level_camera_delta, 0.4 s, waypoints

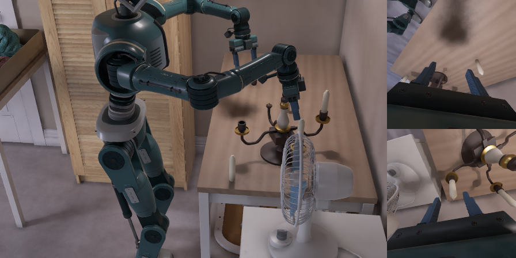R 308 836 1381, 25 97 -3, 12 0 99, 54. L 188 897 1855, 12 97 -23, 88 0 47, 72. Base. Camera 1940, -2 54 84, 100 3 0

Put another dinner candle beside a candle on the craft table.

R509504500500500499500 L500500500 B500500500
